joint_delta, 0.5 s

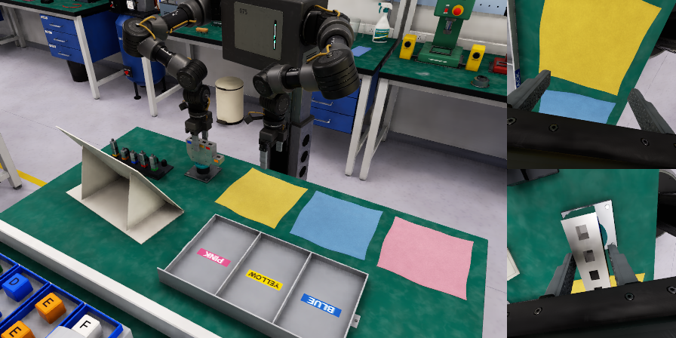R joints 86 6 -113 111 -69 -12 93, 394 -60 132, 0 0 -100, -99 -17 0, 46. L joints 93 35 -117 137 -70 -16 109, 351 237 182, 0 0 -100, -98 -18 0, 110. Torso joints 888. Base. Camera 1250 853 924, -64 -49 -59, -62 79 1

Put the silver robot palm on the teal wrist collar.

R536505528535477534531500
